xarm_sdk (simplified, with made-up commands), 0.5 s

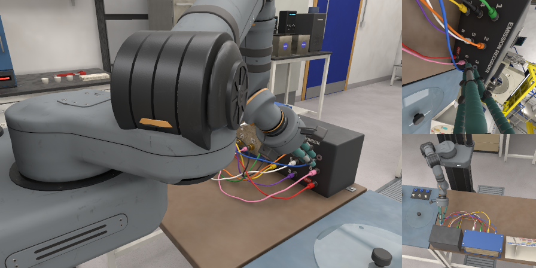R 633 41 122, 76 0 -65, 33 86 39, 14. Base. Camera -1 -369 473, 53 76 -37, 82 -57 0
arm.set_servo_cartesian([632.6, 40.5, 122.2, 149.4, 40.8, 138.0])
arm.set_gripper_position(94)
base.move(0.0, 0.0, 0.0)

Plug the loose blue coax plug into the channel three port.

arm.set_servo_cartesian([636.7, 39.3, 125.8, 149.2, 41.2, 137.8])
arm.set_gripper_position(3)
base.move(0.0, -0.1, 0.0)
